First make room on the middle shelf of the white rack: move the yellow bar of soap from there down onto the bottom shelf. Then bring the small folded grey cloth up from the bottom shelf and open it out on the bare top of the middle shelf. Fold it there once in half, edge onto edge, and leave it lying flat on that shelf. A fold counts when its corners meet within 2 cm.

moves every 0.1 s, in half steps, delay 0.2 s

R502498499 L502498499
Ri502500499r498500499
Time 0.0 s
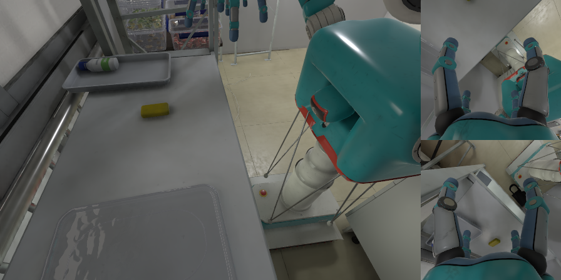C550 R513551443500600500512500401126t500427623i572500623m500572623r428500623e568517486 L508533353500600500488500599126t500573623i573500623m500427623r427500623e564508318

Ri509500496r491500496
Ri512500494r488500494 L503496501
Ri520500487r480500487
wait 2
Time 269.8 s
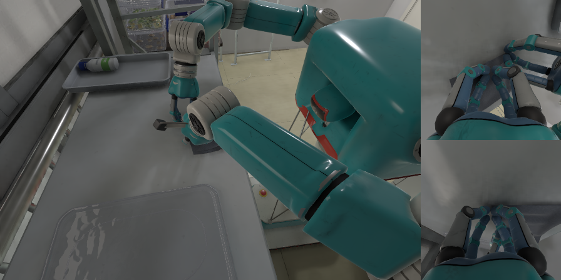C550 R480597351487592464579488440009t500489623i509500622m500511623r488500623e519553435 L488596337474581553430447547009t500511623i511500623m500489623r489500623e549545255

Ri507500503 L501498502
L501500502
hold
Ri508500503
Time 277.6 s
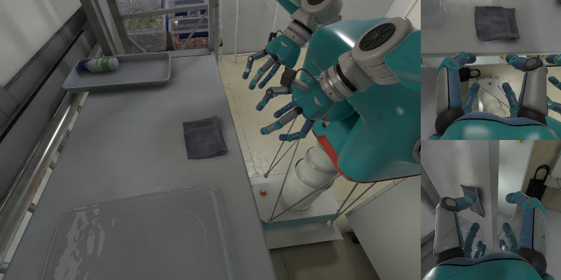C550 R532576362446582481569530435069t500459623i542500624m500541623r459500623e533521438 L534576327443580517439445557069t500542623i542500623m500459623r459500623e577514250

done
